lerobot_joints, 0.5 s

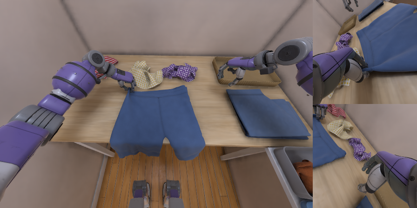R joints 72 70 -51 98 82 -54 -9, 528 -328 934, 0 0 -100, 87 50 0, 40, tips 15 19 124, 24 75 125, 6 74 125, -10 40 66. L joints 67 30 -37 70 77 -77 -62, 555 153 829, 0 0 -100, -20 98 0, 0, tips 17 -44 122, 24 -57 125, 5 -53 124, -10 -43 56. Torso joints 443. Base. Head 0 57. Camera 151 0 1313, 54 0 -84, 0 -100 0
{"right_j1.pos": 72.1, "right_j2.pos": 69.9, "right_j3.pos": -50.7, "right_j4.pos": 97.6, "right_j5.pos": 81.6, "right_j6.pos": -53.7, "right_j7.pos": -8.6, "right_grip.pos": 42, "right_thumb_x.pos": 15.1, "right_thumb_y.pos": 19.1, "right_thumb_z.pos": 124.2, "right_index_x.pos": 24.1, "right_index_y.pos": 74.8, "right_index_z.pos": 124.8, "right_middle_x.pos": 6.3, "right_middle_y.pos": 74.0, "right_middle_z.pos": 125.1, "right_ring_x.pos": -10.3, "right_ring_y.pos": 40.4, "right_ring_z.pos": 65.7, "left_j1.pos": 67.5, "left_j2.pos": 29.7, "left_j3.pos": -36.9, "left_j4.pos": 70.2, "left_j5.pos": 76.7, "left_j6.pos": -76.5, "left_j7.pos": -62.0, "left_grip.pos": 0, "left_thumb_x.pos": 17.1, "left_thumb_y.pos": -44.1, "left_thumb_z.pos": 122.1, "left_index_x.pos": 24.0, "left_index_y.pos": -57.3, "left_index_z.pos": 125.4, "left_middle_x.pos": 5.5, "left_middle_y.pos": -53.5, "left_middle_z.pos": 124.3, "left_ring_x.pos": -10.1, "left_ring_y.pos": -42.9, "left_ring_z.pos": 55.7, "t1.pos": 442.7, "forward.pos": 0.0, "left.pos": 0.0, "turn_left.pos": 0.0, "pan.pos": 0.0, "tilt.pos": 57.4}

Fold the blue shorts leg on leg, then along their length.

{"right_j1.pos": 72.2, "right_j2.pos": 69.9, "right_j3.pos": -50.8, "right_j4.pos": 97.6, "right_j5.pos": 81.6, "right_j6.pos": -53.8, "right_j7.pos": -8.5, "right_grip.pos": 42, "right_thumb_x.pos": 14.8, "right_thumb_y.pos": 19.8, "right_thumb_z.pos": 124.8, "right_index_x.pos": 23.8, "right_index_y.pos": 74.5, "right_index_z.pos": 125.7, "right_middle_x.pos": 6.3, "right_middle_y.pos": 74.5, "right_middle_z.pos": 125.1, "right_ring_x.pos": -10.3, "right_ring_y.pos": 40.3, "right_ring_z.pos": 65.1, "left_j1.pos": 65.0, "left_j2.pos": 33.9, "left_j3.pos": -34.4, "left_j4.pos": 74.1, "left_j5.pos": 77.1, "left_j6.pos": -75.8, "left_j7.pos": -58.8, "left_grip.pos": 0, "left_thumb_x.pos": 17.4, "left_thumb_y.pos": -59.3, "left_thumb_z.pos": 115.0, "left_index_x.pos": 21.8, "left_index_y.pos": -46.7, "left_index_z.pos": 120.9, "left_middle_x.pos": 5.3, "left_middle_y.pos": -45.9, "left_middle_z.pos": 120.4, "left_ring_x.pos": -10.1, "left_ring_y.pos": -42.1, "left_ring_z.pos": 56.4, "t1.pos": 442.8, "forward.pos": -0.2, "left.pos": 0.0, "turn_left.pos": 0.0, "pan.pos": 0.0, "tilt.pos": 57.3}
